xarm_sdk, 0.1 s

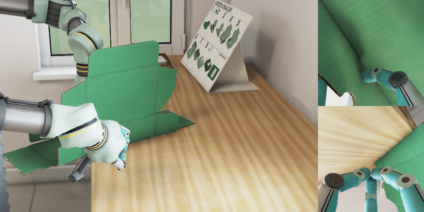R 539 -298 868, 34 74 -58, -32 67 67, 3, tips 0 -10 147, 8 5 146, -8 5 147. L 472 35 805, 0 0 -100, 51 -86 0, 43, tips 0 -8 137, 30 -21 150, -37 -23 148. Base. Camera 495 -1341 1355, 12 93 -34, 99 -13 0
right.set_servo_cartesian([539.1, -297.7, 867.8, 131.1, 27.7, 177.1])
right.set_gripper_position(18)
right.move_thumb(0.0, -9.6, 146.9)
right.move_index(7.9, 4.8, 146.4)
right.move_middle(-8.2, 4.9, 146.5)
left.set_servo_cartesian([472.4, 34.8, 805.0, -179.8, -0.1, 30.4])
left.set_gripper_position(255)
left.move_thumb(0.0, -7.9, 137.0)
left.move_index(30.3, -20.9, 150.3)
left.move_middle(-36.6, -22.8, 147.6)
base.move(0.0, 0.0, 0.0)

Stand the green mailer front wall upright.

right.set_servo_cartesian([539.2, -297.7, 867.9, 131.1, 27.7, 177.1])
right.move_thumb(0.0, -9.5, 147.4)
right.move_index(8.1, 5.0, 146.6)
right.move_middle(-8.4, 4.7, 146.5)
left.set_servo_cartesian([464.7, 29.1, 803.8, -179.7, -0.1, 37.4])
left.set_gripper_position(265)
left.move_thumb(0.0, -15.6, 130.0)
left.move_index(29.3, -15.9, 150.0)
left.move_middle(-36.8, -17.6, 147.7)
base.move(-0.1, 0.1, 0.0)
